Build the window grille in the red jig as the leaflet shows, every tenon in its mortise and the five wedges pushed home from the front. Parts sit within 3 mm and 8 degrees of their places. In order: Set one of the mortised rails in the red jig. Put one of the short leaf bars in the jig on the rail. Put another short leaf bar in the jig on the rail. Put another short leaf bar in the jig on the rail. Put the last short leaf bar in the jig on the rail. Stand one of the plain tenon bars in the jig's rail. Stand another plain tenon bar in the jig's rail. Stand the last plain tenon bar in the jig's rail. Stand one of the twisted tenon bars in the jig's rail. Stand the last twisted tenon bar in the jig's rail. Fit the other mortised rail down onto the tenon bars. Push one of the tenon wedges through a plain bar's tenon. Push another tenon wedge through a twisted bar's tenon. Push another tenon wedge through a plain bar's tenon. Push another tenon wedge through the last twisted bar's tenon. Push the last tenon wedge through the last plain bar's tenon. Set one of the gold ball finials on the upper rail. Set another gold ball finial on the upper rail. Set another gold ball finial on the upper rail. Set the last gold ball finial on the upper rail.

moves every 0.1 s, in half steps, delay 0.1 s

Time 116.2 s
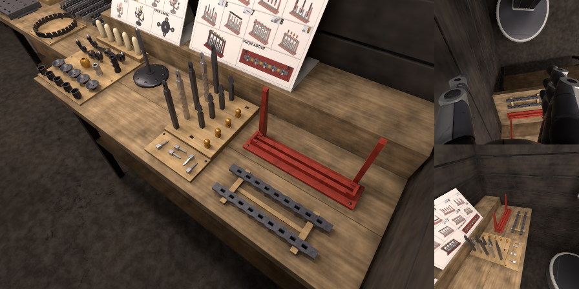C552 R477584234500600500438500578152t500408676i530590678m500590678r470590678e398460218

hold
B504500505
B515500517
B529501533
R505502506 B541502547
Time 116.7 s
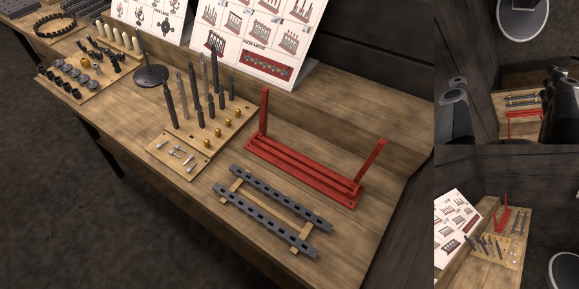C552 R479584240501600500435500576152t500408676i530590678m500590678r470590678e400460220

B551503558
R500500503 B557503564
B559504567
B557503566
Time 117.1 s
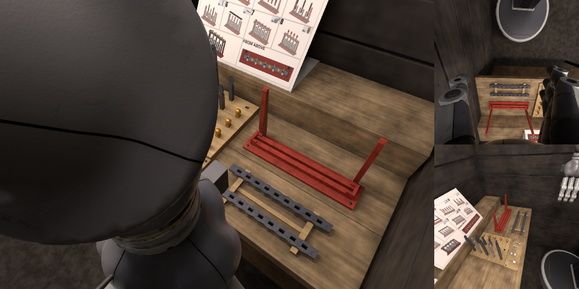C552 R489584274501600500422500563152t500408676i530590678m500590678r470590678e413460237

B553503558
B544502549
B532501536
B518501520
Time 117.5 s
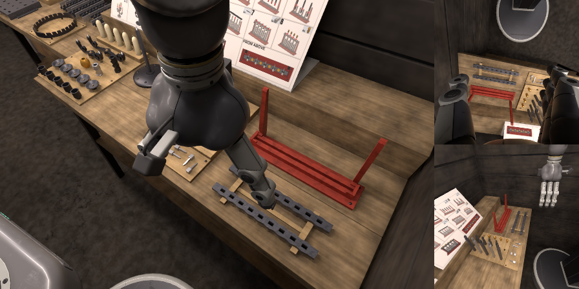C552 R493584307500600500413501549152t500408676i530590678m500590678r470590678e425460258

hold
R500498493
hold
hold
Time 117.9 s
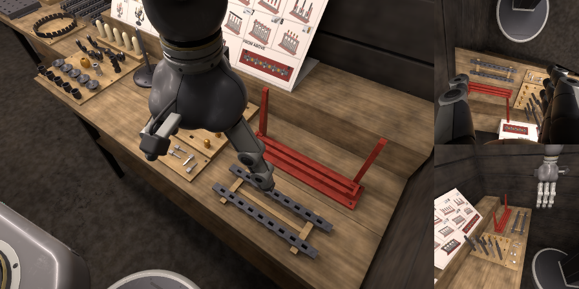C552 R493584310501600500412500547152t500408676i530590678m500590678r470590678e427460263

hold
hold
hold
hold
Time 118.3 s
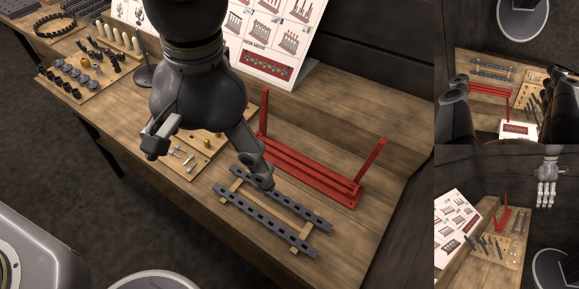C552 R493584310501600500412500547152t500408676i530590678m500590678r470590678e426460263

hold
R500508500e500510500
R500524500e500526500
R500540500e500538500
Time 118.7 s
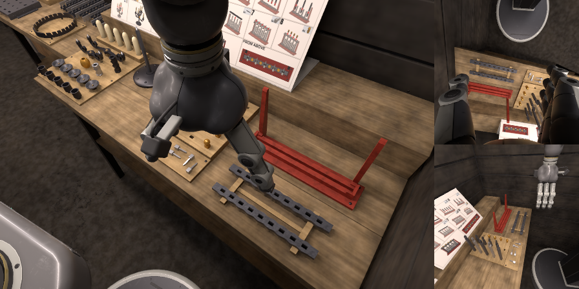C552 R493585310501600500412500547152t500408676i530590678m500590678r470590678e427461263

R500544500e500542500
R500538500e499540498
R500524500e498528497
hold
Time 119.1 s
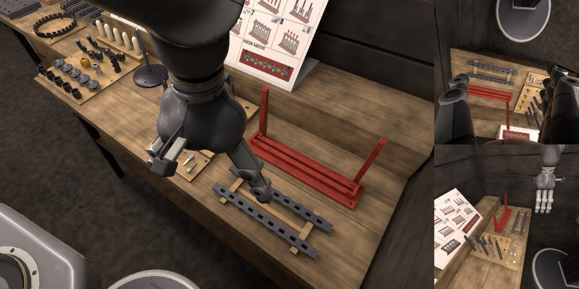C552 R493594310500600500412500547152t500408676i530590678m500590678r470590678e427469263

hold
hold
hold
hold
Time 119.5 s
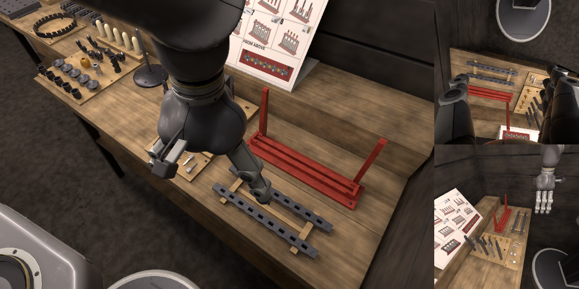C552 R493595310501600500412500547152t500408676i530590678m500590678r470590678e426471263

R508500504500516500500t500506500i500494500m500494500r500494500
R517502509500534500500t500512500i500488500m500488500r500488500
R527504515500552500500i500489500m500489500r500489500
R533504517500566500500t500510499i500490499m500490499r500490499
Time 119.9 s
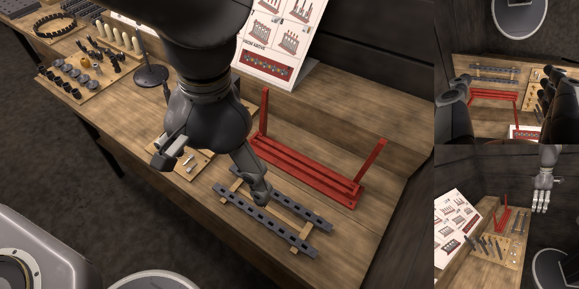C552 R495595311500600500421500562142t500416677i530581679m500581679r470581679e428471265

R536502518501574502500t500508499i500490499m500490499r500489499
R537502515501574502500t500507500i500489500m500489500r500489500
R538504516502574499500t500506500i500488500m500488500r500488500
R536504518502574499500t500507500i500487500m500487500r500487500
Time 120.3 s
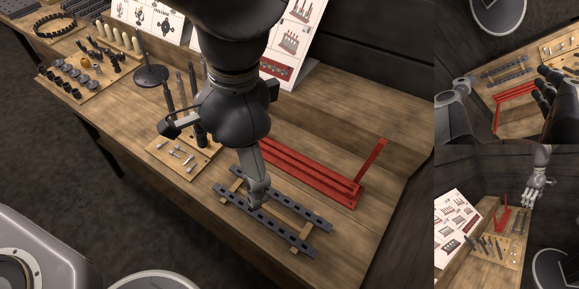C552 R503596315500600500467500594121t500425676i530569678m500569678r470569678e432472273

R536502518502572499500t500507500i500488500m500488500r500488500
R538502516502572499500t500508499i500488500m500488500r500488500
R538502516502574499500t500509499i500488500m500488500r500488500
R536504518502574499500t500510500i500488500m500488500r500488500
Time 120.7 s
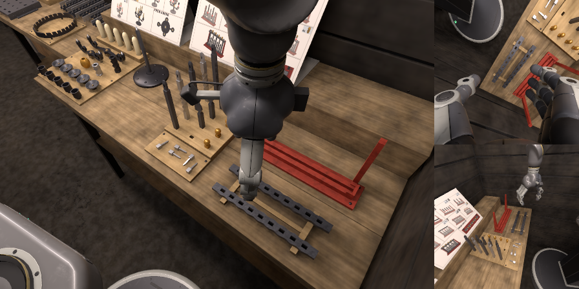C552 R512596319500600501523499597099t500433676i530554678m500554678r470554678e437474281

R533506517502574499500t500510500i500488500m500488500r500488500
R532508516502574499500t500511500i500488500m500488500r500488500e512514541
R529510515502572499500t500511500i500488500m500488500r500488500
R528512516500572497500t500511500i500489500m500489500r500490500
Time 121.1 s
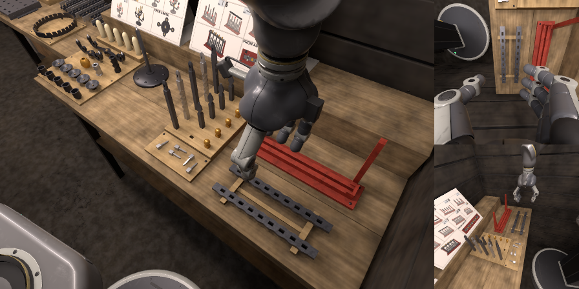C552 R519598323501600501572499569074t500444676i530540678m500540678r470540678e441477289

R525516513500574497500t500512500i500495500m500495500r500495500
R521520511502574499500t500512500i500496500m500496500r500496500
R519524511502574499500t500512500r500498500
R517524509500574497500t500508500i500499500m500499500r500499500
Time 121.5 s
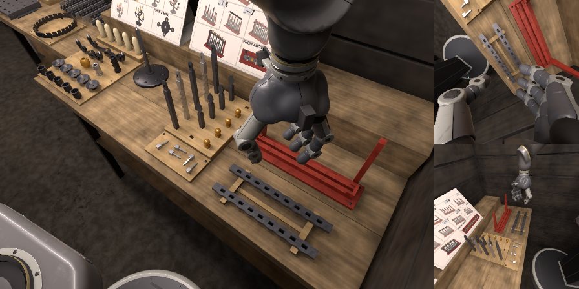C552 R525602326502600500598498519053t500456676i530533678m500533678r470533678e443480299

R513528507499574498500t500505499i500496499m500496499r500496499
R510532507500574500500t500503500i500499500m500499500r500499500e501528554
R508536507502574499500t500505499i500498500m500498500r500498500
R505540506500574497500t500512497i500495499m500495499r500495499
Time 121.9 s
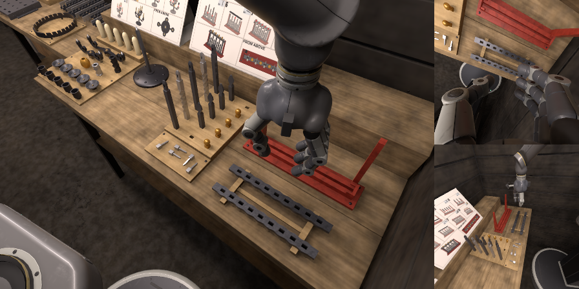C552 R528608328502600498593498462044t500463676i530530678m500530678r470530678e444486310

R504540505499574498500t500502500i500501500m500501500r500501500
R505540506499572498500t500500501
R506540505499572498500
R505540506500574500500
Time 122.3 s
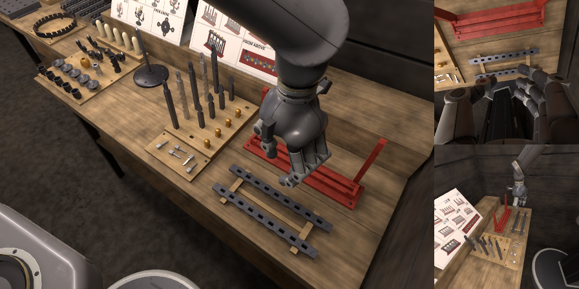C552 R529617329501600496558496418040t500467675i530530678m500530678r470530678e444494322

R505540506502574499500
R505540504499574498500
R502540503499574498500
R504542505499574498500
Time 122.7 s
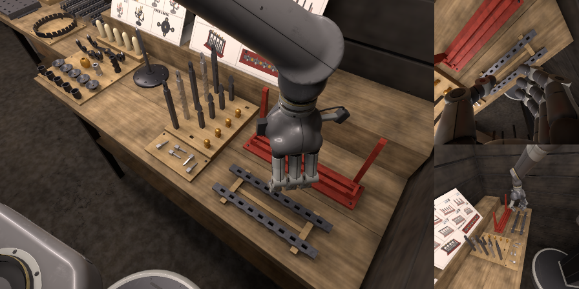C552 R530626330499600496504496400042t500466676i530531678m500531678r470531678e445505333

R504542505500574500500
R504546505500572500500
R505560504500560500500e509568538
R505572504500546500500
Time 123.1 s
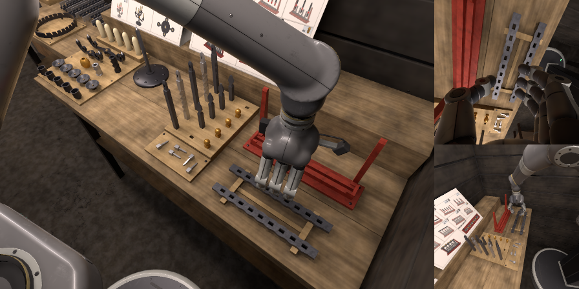C552 R531636331497600496450495413042t500466676i530531678m500531678r470531678e446518342

R504564502500526500500
R502548499
R499528498
R497516500
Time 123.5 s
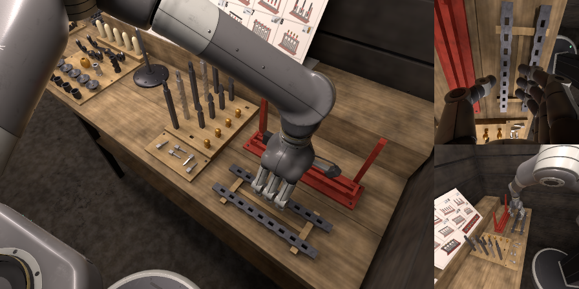C552 R531649331496600496437494423042t500466676i530531678m500531678r470531678e450530347

hold
hold
hold
hold
R498510504
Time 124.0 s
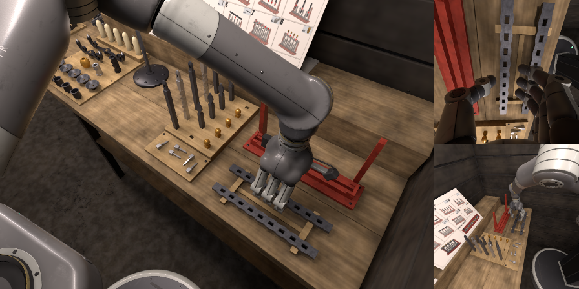C552 R531650331496600496437495423042t500466676i530531678m500531678r470531678e450531348

R495522506500498497500
R495532504
R498534501
R500528500
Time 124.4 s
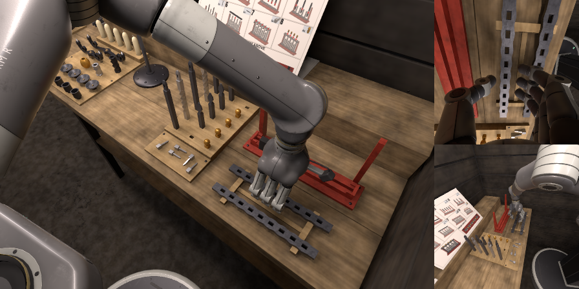C552 R530655332497600496438496422042t500466676i530531678m500531678r470531678e450533349

R500518500t500505500i500497500m500497500r500497500
R500510500i500496500m500496500r500496500
R502506499t500505500i500496500m500496500r500496500
R502504499t500505500i500496500m500496500r500496500
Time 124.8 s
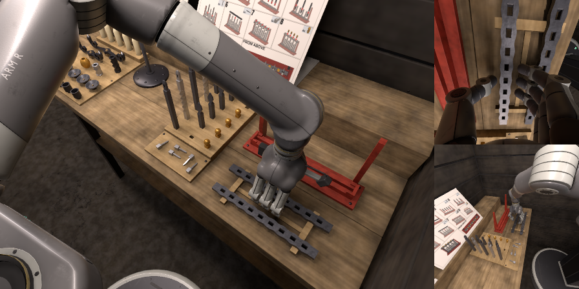C552 R530659332497600497438496422037t500469676i530529678m500529678r470529678e451536350

Rt500505500i500496500m500496500r500496500
R500502500t500505500i500496500m500496500r500496500
R500504500t500505500i500496500m500496500r500496500
Rt500501500i500496500m500496500r500496500
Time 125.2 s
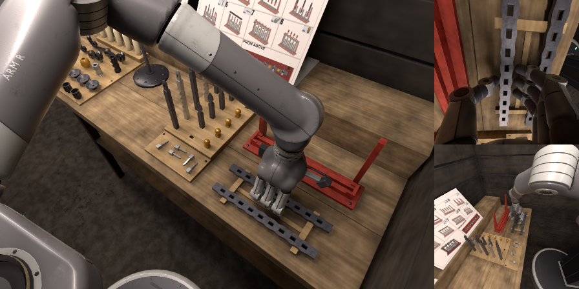C552 R531660332498600497438496422028t500474676i530525678m500525678r470525678e451537350

Rt500499499i500496500m500496500r500496500
Ri500496500m500496500r500496500
Ri500501500m500496500r500496500
Rt500501500i500501500m500501500r500501500
